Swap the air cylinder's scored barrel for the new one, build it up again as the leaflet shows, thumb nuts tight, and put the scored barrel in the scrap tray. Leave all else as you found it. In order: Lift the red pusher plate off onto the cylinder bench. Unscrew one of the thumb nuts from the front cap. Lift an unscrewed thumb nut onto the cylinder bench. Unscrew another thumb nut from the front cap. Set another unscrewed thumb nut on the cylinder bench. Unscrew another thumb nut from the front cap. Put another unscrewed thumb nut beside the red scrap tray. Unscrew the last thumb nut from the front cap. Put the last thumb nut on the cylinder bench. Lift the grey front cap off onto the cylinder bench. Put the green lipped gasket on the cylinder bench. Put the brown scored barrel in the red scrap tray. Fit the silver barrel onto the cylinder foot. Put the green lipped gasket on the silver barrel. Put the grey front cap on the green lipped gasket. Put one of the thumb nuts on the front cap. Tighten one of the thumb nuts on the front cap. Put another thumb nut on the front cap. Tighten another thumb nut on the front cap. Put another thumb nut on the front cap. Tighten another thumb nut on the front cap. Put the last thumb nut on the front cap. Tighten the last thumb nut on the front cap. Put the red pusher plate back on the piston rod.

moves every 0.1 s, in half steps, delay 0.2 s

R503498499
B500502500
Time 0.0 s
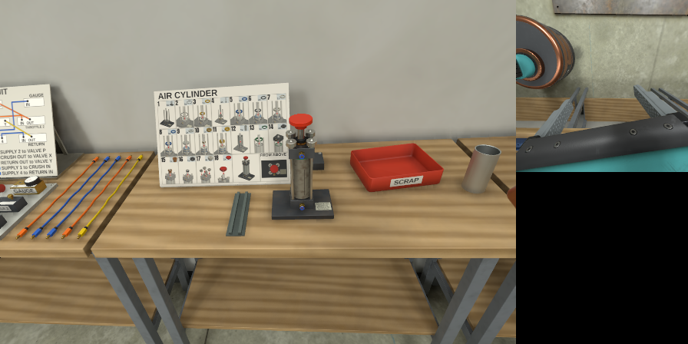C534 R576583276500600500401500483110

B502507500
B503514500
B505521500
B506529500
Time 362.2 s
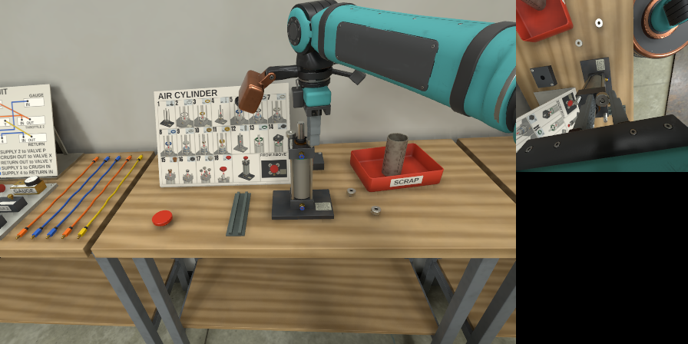C534 R524581397500600500497500400024

R499498495500646500500
R497498493500644500492
R496498495500642500500
R496498495500642500500
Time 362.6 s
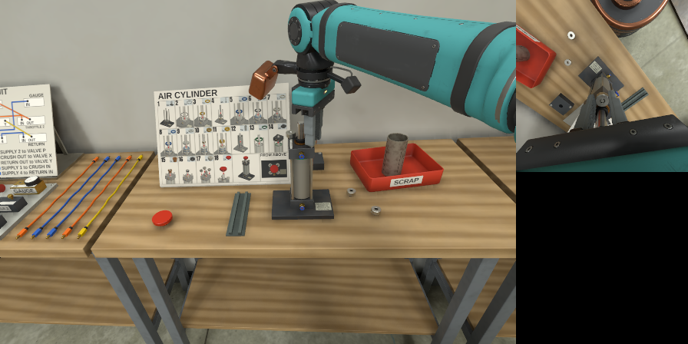C534 R524581397500600500429500430023

R495498497500644500500
R497496498500620500508
R499496497500538500500
R502496497500452500510
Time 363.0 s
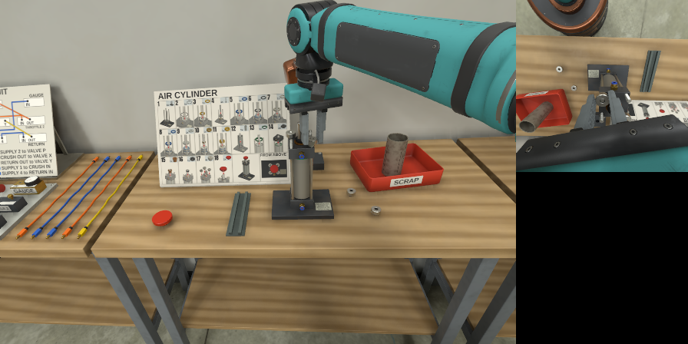C534 R523582396500600500400500502023

R504498498500390500505
R505498499500366500500
R506498501500358500500
R506498501500358500500
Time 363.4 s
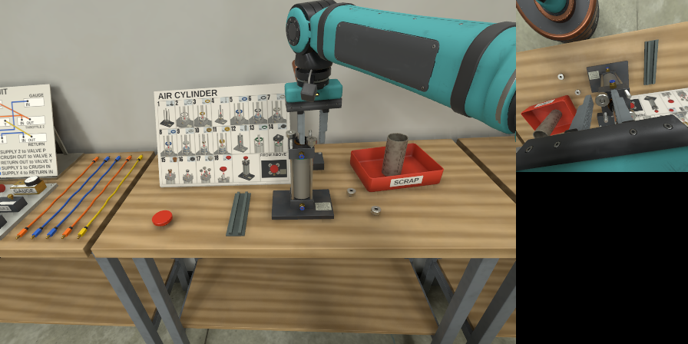C534 R523581396500600500402500482029

R504498500500356500500
R503498502500354500500
R503498502500352500500
R502498504500366500496
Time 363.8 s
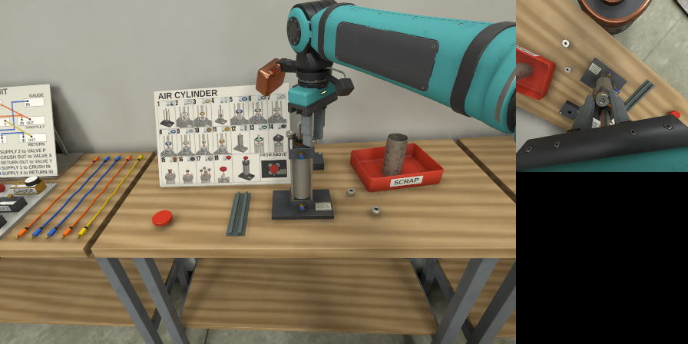C534 R524581397501600500445500417029

R502498501499442502500
R501498498499532502494
R500498496499604502500
R500498493500638500492
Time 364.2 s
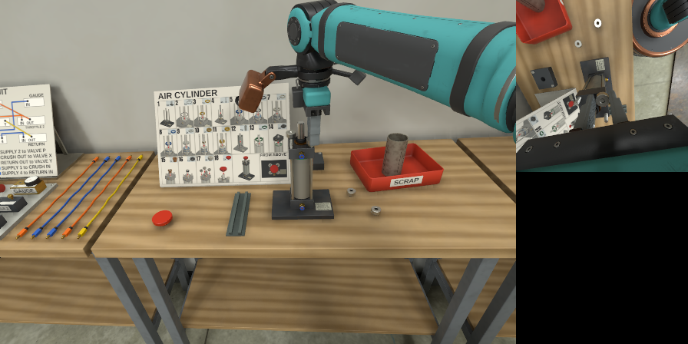C534 R524581397500600500501500400024

R499498495500646500500
R497498493500644500500
R497498493500642500500
R496498495500638500500
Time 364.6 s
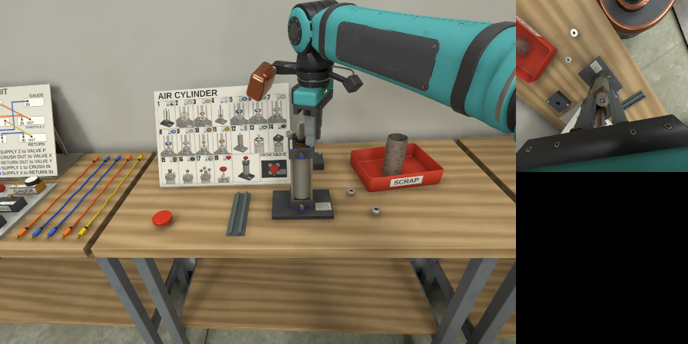C534 R524581397500600500434500425024

R498498496500606500500
R499498497500564500500
hold
hold
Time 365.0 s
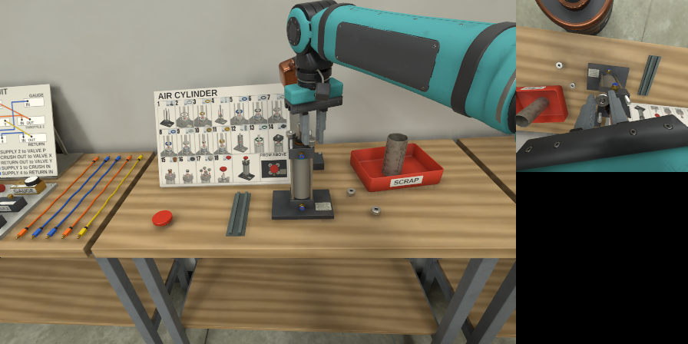C534 R524581396500600500401500485024

hold
hold
hold
R499498497500546500500
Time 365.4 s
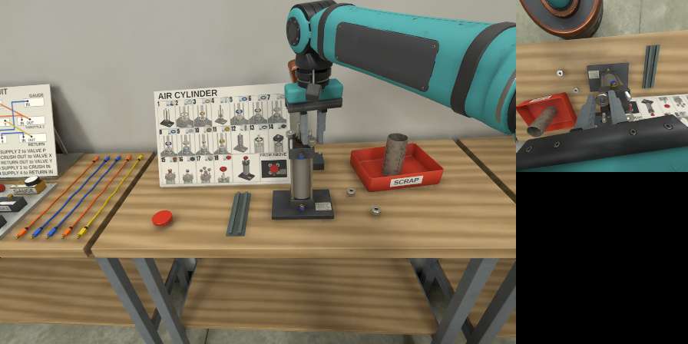C534 R524581396500600500400500492024

R498498496500578500508
R499498497500538500500
R502498497500462500510
R504498498500396500504
